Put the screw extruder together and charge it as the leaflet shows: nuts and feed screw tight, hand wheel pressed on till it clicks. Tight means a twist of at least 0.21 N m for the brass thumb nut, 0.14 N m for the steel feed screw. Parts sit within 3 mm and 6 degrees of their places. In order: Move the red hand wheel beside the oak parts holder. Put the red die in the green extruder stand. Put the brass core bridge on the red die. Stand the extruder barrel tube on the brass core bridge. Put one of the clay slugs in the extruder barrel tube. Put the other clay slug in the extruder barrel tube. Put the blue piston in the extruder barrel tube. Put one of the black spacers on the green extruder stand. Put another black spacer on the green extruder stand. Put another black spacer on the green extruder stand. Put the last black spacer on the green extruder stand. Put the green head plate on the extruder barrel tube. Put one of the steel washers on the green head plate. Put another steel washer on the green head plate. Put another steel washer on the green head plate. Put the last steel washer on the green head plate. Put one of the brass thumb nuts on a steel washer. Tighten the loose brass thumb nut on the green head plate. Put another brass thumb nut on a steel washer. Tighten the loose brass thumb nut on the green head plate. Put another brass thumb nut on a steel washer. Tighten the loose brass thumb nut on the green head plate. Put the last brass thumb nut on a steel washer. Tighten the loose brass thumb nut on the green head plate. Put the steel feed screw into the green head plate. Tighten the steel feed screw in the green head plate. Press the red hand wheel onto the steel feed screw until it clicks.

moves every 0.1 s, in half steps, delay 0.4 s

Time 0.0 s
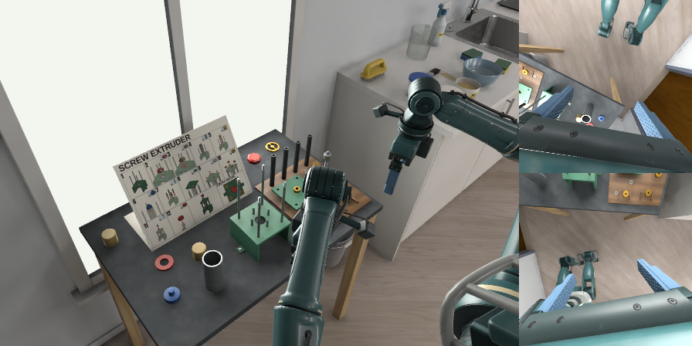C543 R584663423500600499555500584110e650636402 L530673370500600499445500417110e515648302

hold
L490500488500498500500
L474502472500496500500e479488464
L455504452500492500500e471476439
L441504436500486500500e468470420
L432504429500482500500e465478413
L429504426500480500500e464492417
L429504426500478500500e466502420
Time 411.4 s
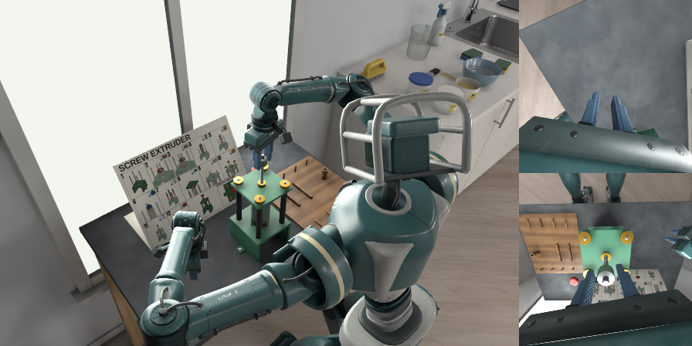C543 R507690465500600500455500411038e569655501 L459752416500600500488500599022e460685341

hold
R500498500500500500462
hold
R500500500
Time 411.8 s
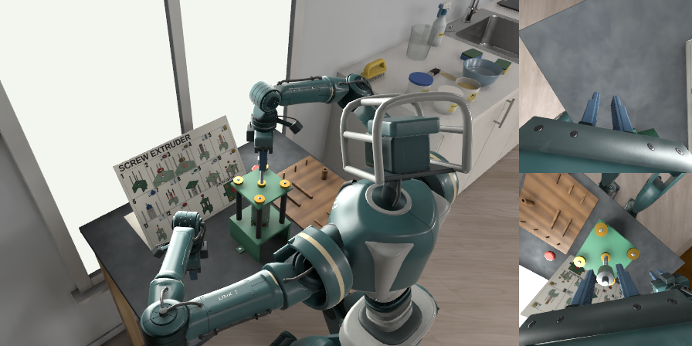C543 R507691465500600501500501400038e570654501 L459752416500600500488500599022e460685341

hold
hold
hold
R500500500500508500500
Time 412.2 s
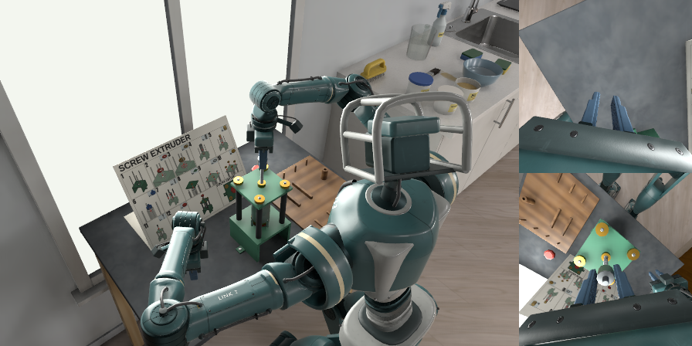C543 R507690465500600500500500400028e569654501 L459752416500600500488500599022e460685341

R500500500500546500500
R500500500500584502500e509480493
R500500500500600502500
R500500502500604502500e511476492
R500500502500606502500
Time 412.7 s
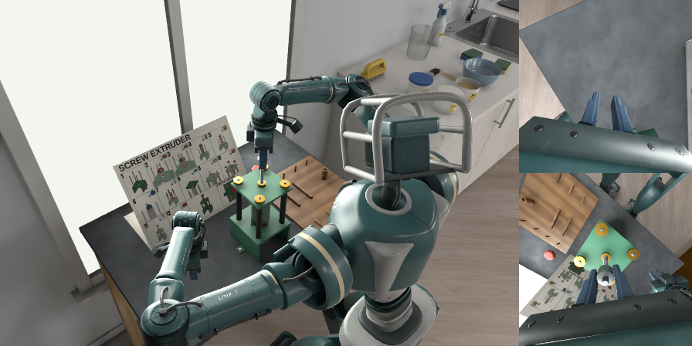C543 R507690465500600500498500400027e569654501 L459752416500600500488500599022e460685341

R500500502502606502500e512474490
R500500502502604502500
R500500502500604502500e512474486
R502500502500606502500
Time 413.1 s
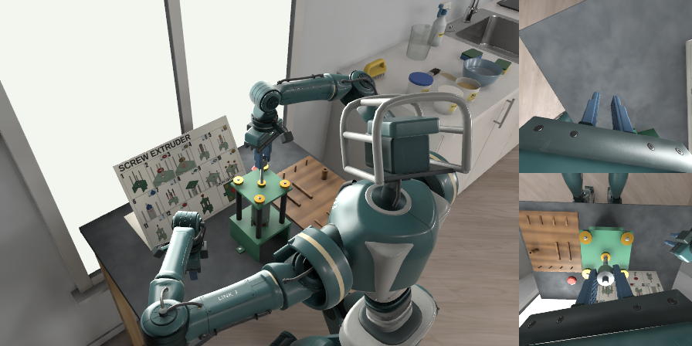C543 R507690465500600500427500432027e572649499 L459752416500600500488500599022e460685341

R502500502500606502500e513472484
R502500502500606502500
R502500502502604502500e511472480
R502500502502604502500
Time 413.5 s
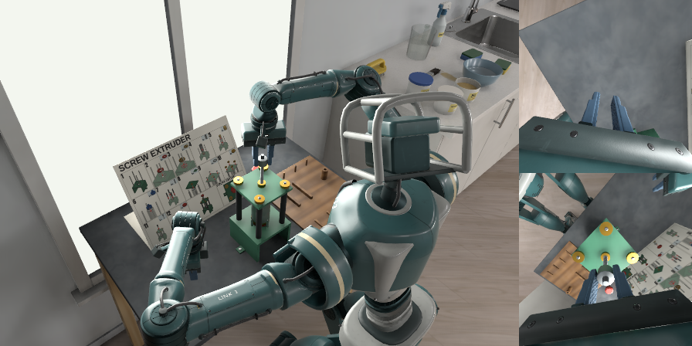C543 R507691465500600500400500494027e574645497 L459752416500600500488500599022e460685341

R502500502502604502500e512472476
R502500502502604502500
R502500502502606502500e511470469
R502500502502606500500
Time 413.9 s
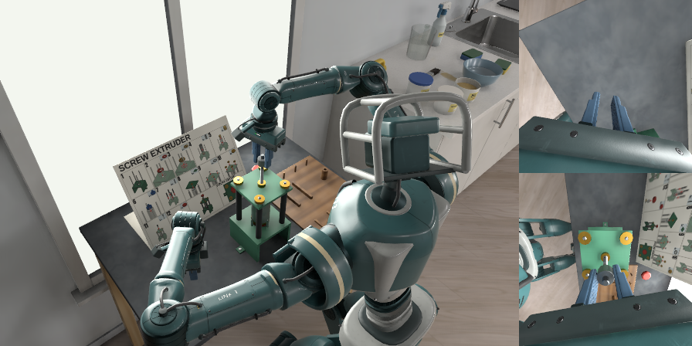C543 R507691465500600500433500574027e576638492 L459752416500600500488500599022e460685341

R502500502502606500500e505486483
R502500502502604502500e502498498
R502500500502604502500e501502504
R502500500500604502500
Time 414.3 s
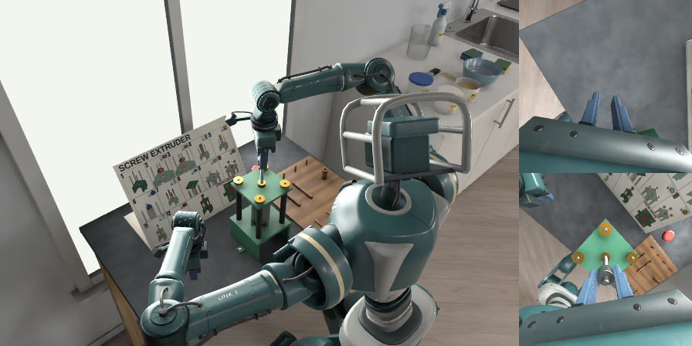C543 R506691465500600500506500600027e578633486 L459752416500600500488500599022e460685341

R502500500500598502500e500498498
R502500500500562500500
hold
R502500502500506500500
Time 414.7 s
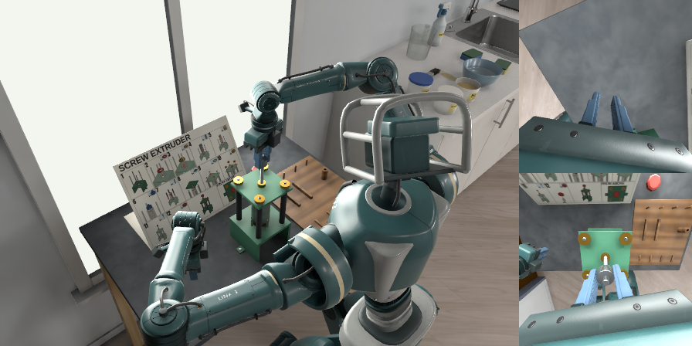C543 R507691465500600501575500566027e579632485 L459752416500600500488500599022e460685341

R502500502500502500500
R502500502500506500500
R502500502500534500500e500500500
R502500502500558500500e499502504
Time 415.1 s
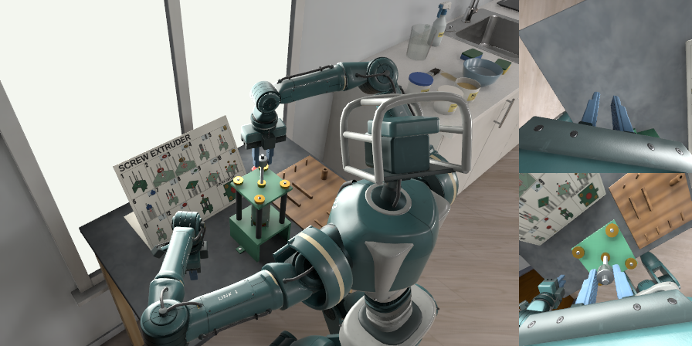C543 R507691465500600501594500535027e579632486 L459752416500600500488500599022e460685341

R502500502500544500500
R502500502500518500500
hold
hold
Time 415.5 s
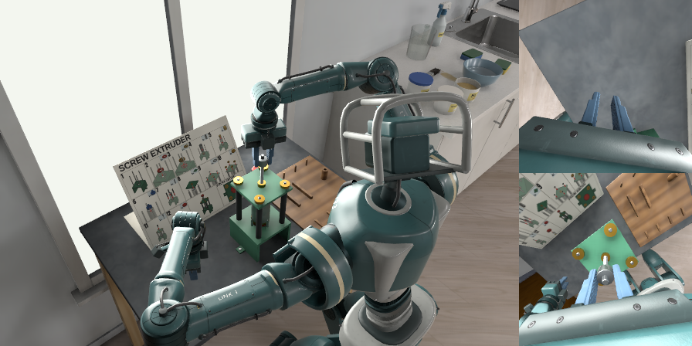C543 R507691465500600501597500524027e579632486 L459752416500600500488500599022e460685341

R502500500500502500515
R502500500500502500511
hold
hold
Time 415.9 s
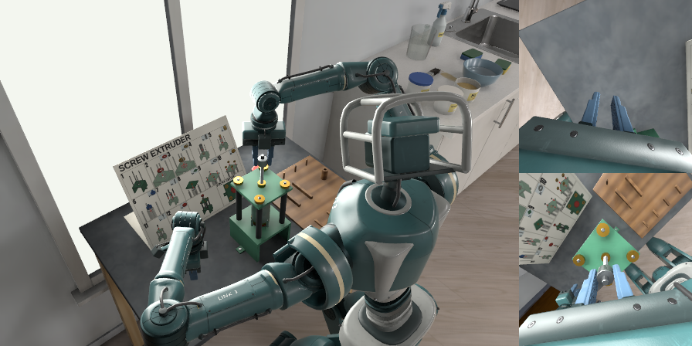C543 R507691465500600500600500505027e578632486 L459752416500600500488500599022e460685341

R498486500
R500464500
R502438500
R506416503
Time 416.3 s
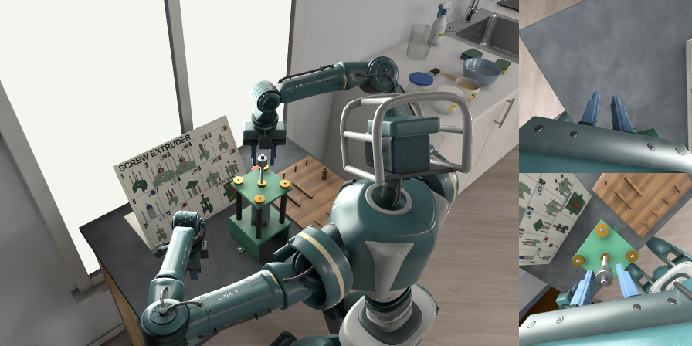C543 R507691465500600500600500505038e579632486 L459752416500600500488500599022e460685341

R523432518500506500536
R553478539500512500500e555482521
R572520556500518500500e577486540
R576542559500522500500e580496547
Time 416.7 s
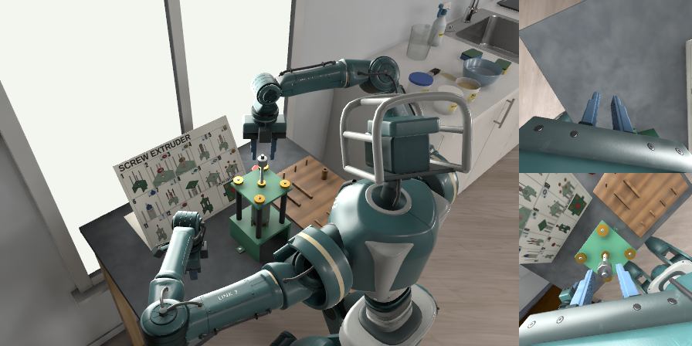C543 R507681465500600501600500505038e580630484 L459752416500600500488500599022e460685341

R572550554500524500500e576504544
R570554554500526500500
R570556554500528500500e567524551
R568558555500530498500e565530551
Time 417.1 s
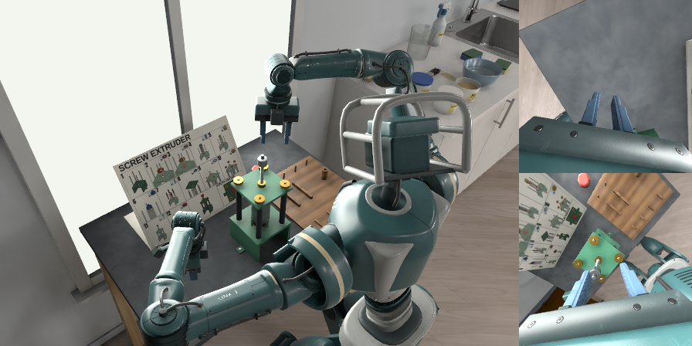C543 R519678474500600501600500494061e594628491 L459752416500600500488500599022e460685341

R562562556500532500500e561526538
R556564557500532500500e556524529
R547568560500534500500e544530529
R536572566500536500500e532546540
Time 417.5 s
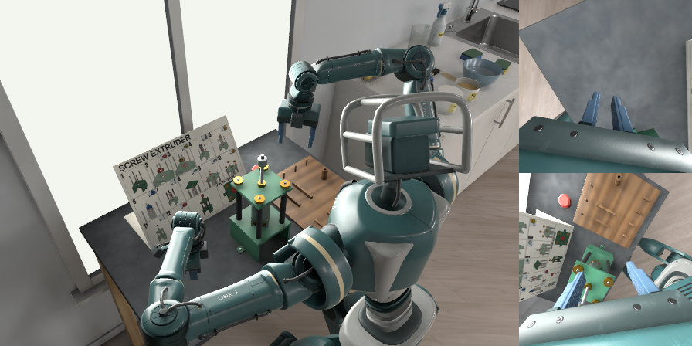C543 R534690486500600501597500474074e610632502 L459752416500600500488500599022e460685341

R520574568500534500500e516546539
R503576569500534500500e497540532
R485576567500536500500e481546533
R471574566500536500500e465548531
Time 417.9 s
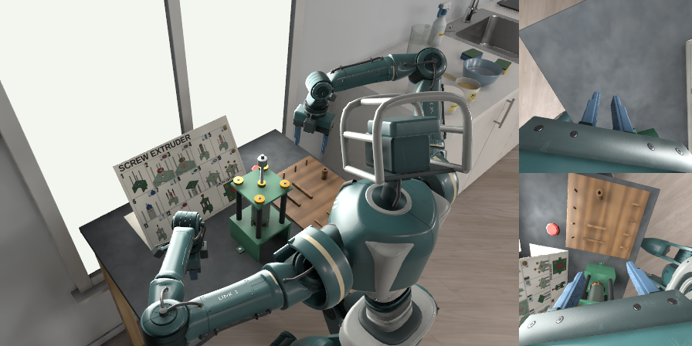C543 R546705499500600501587500450074e620640509 L459752416500600500488500599022e460685341

R458570562500534500500
R446564558502534500500
R437562555502532500500
R431560552502532502500
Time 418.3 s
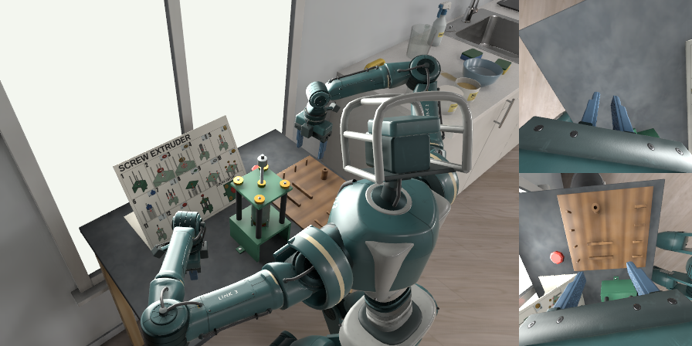C543 R546719512500600500573500431074e619647515 L459752416500600500488500599022e460684341

R427558551502530502500e419540499
R427556549500528502500e416544495
R427556549500526502500
R427558549502524502500e420574491
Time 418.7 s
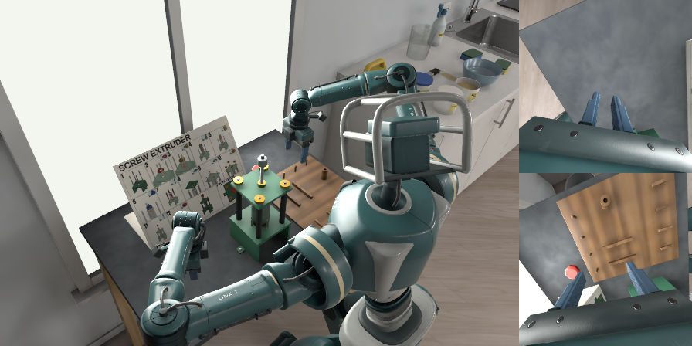C543 R534736526501600500550499413074e602658519 L459752416500600500488500599022e460685341

R430560546502522502500e425586486
R437558541502518500500
R453552529502512500500
R472546514502506502500
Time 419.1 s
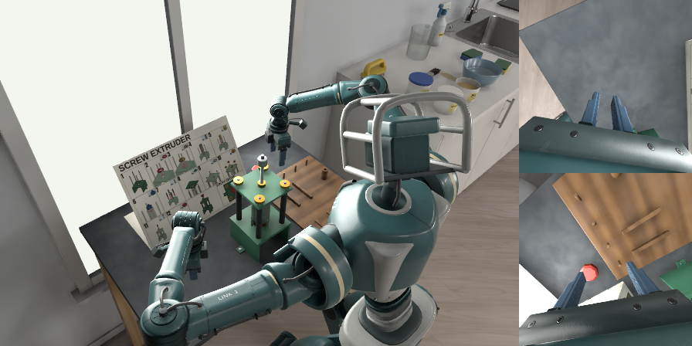C543 R518749538501600499530499405074e584671518 L459752416500600500488500599022e460685341

R487532506
hold
hold
R498498500500500500500
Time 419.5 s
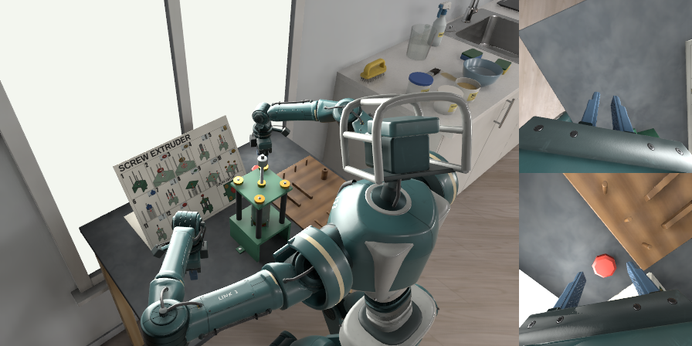C543 R507762545501600500518500402074e571687513 L459752416500600500488500599022e460685341

hold
hold
R500476500
R500448500
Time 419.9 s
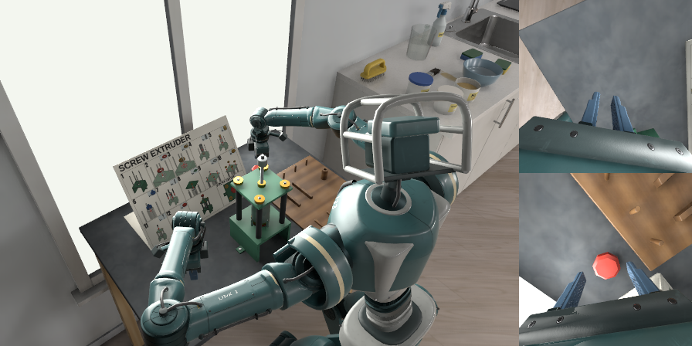C543 R506764546500600500518500402074e570688512 L459752416500600500488500599022e460685341

R500426500500492500500
R500420498500478500500
R500428500500458500500e506458499
R500444500498440500500
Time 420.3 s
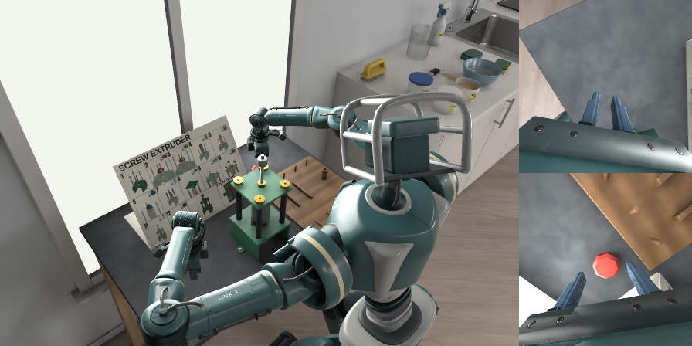C543 R506763546500600500518500402074e570687513 L459752416500600500488500599022e460685341

R498464500500430498500
R500484500500428498500
R500506498500428500500
R502526498500428500500
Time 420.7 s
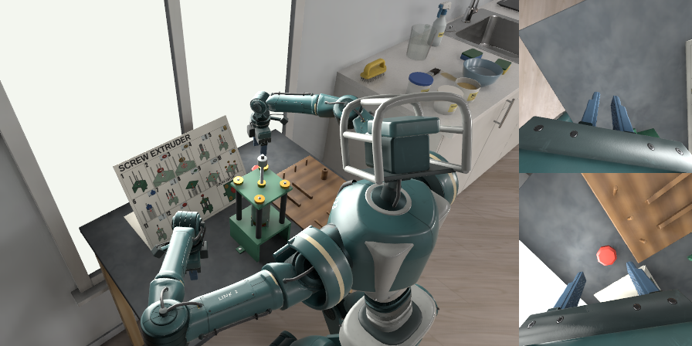C543 R506745546500600500540500409074e573677513 L459752416500600500488500599022e460685341

R500538498500430498500e496518501
R500538500500430498500e494522501
R498538500500428500500e498522502
R500542500498430500500e496524499
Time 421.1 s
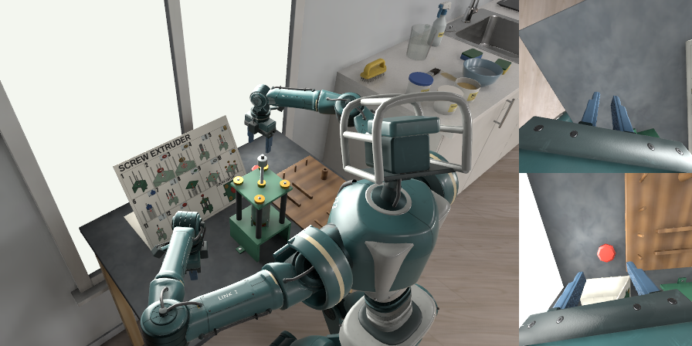C543 R506743545500600500582501443074e574679514 L459752416500600500488500599022e460685341

R500550500500434498500
R500558500500442500500
R500554500500466500500
R500544502
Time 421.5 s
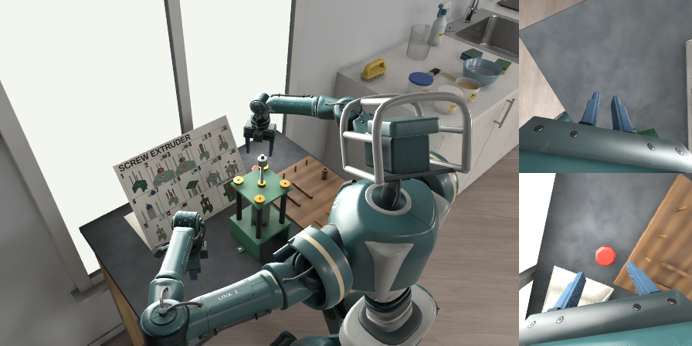C543 R506751545500600500600500493074e573683514 L459752416500600500488500599022e460685341

R498524498500498500500
hold
hold
hold
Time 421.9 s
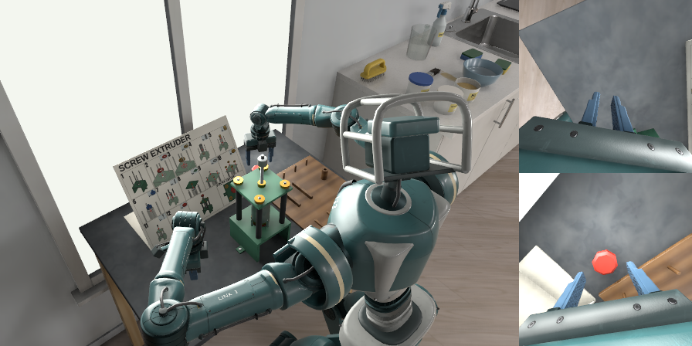C543 R506763545500600500596500526074e571691513 L459752416500600500488500599022e460685341

R500516502
R500532502500502500500
R500538500
R500530500
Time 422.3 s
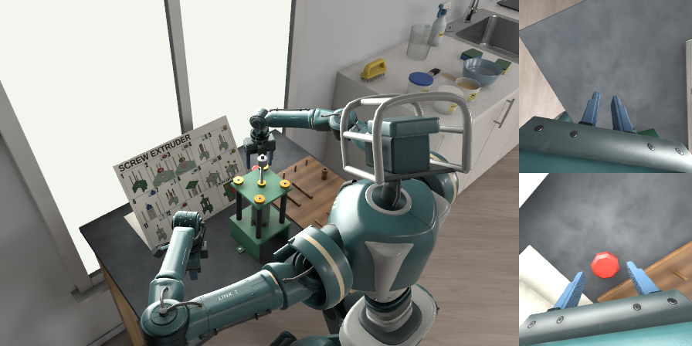C543 R506765545500600500596500527074e571691513 L459752416500600500488500599022e460685341

R500518498
hold
hold
R500500500500500500460
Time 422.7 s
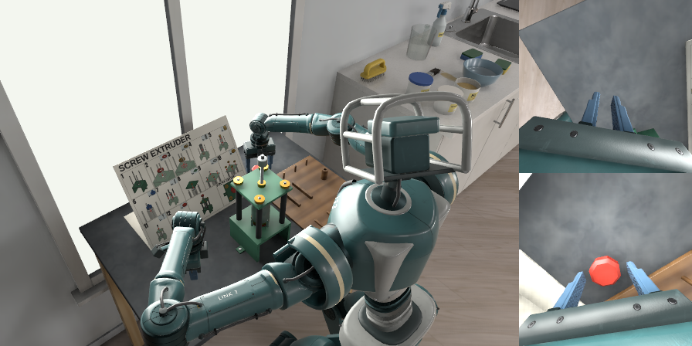C543 R506772545500600500597500526074e570696512 L459752416500600500488500599022e460685341

R500500502500500500460
R500500500500500500460
R500500500500500500460
R500502500500500500490
R500502500500500500490
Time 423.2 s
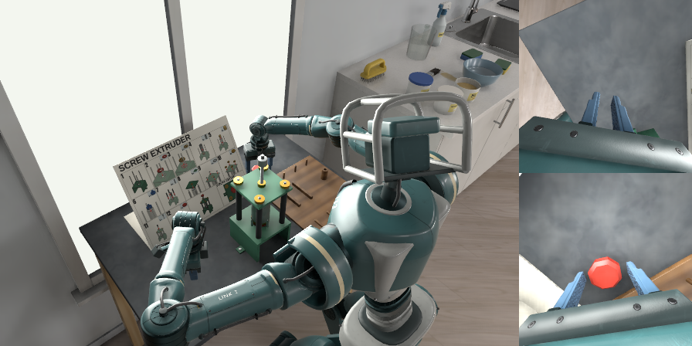C543 R506773545500600500597500526069e570696512 L459752416500600500488500599022e460685341

R500498500500500500490
R500478500
R500452500
R500428500e511450510 Le500502500
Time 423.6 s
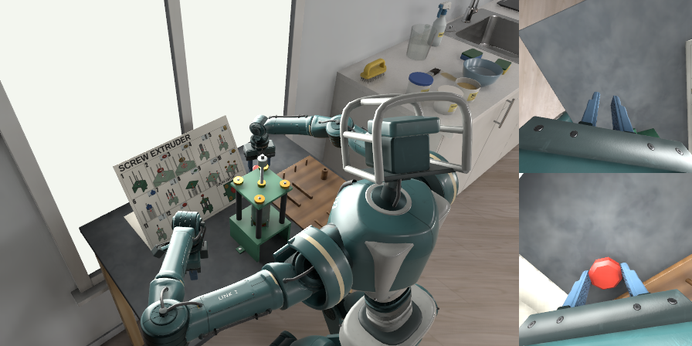C543 R506773545500600500597500526054e570696512 L459752416500600500488500599022e460685341

R500420498e507446507
R500428500
R500446500
R500470500
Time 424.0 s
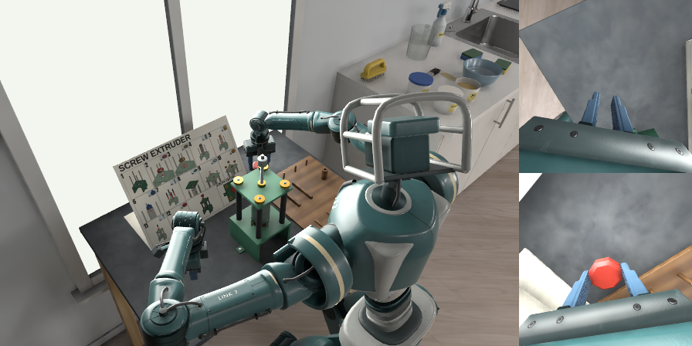C543 R506763545500600500597500526054e572690514 L459752416500600500488500599022e460685341

hold
hold
R500500500
hold
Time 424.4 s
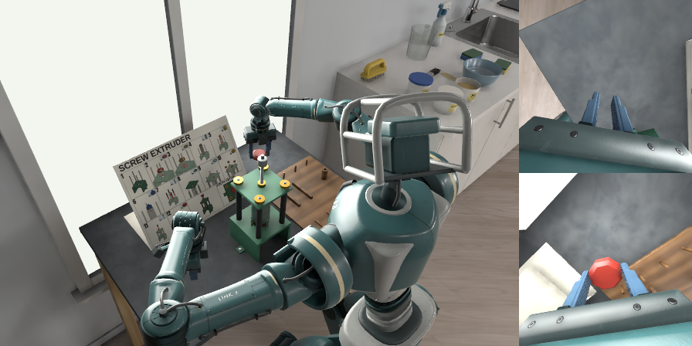C543 R506752545500600500597500526054e573684514 L459752416500600500488500599022e460685341

hold
hold
R500502500
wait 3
R499474494500498500500
R499446484500496500500
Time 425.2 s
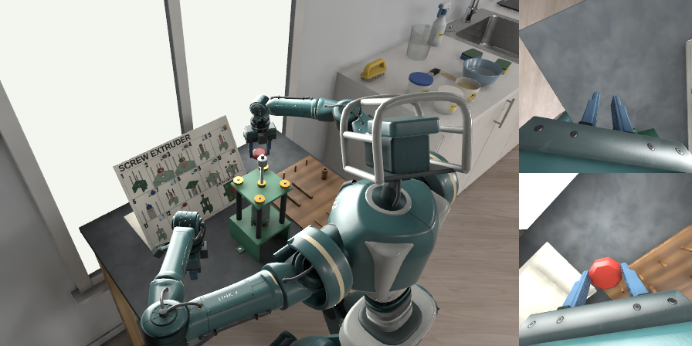C543 R506752545500600500597500526054e573683514 L459752416500600500488500599022e460685341

R500426464500490500500
R499420443500482500500e522438501
R499416431500478500500e519436497
R499418427500476498500e515444492
R498420425498472498500e510450487
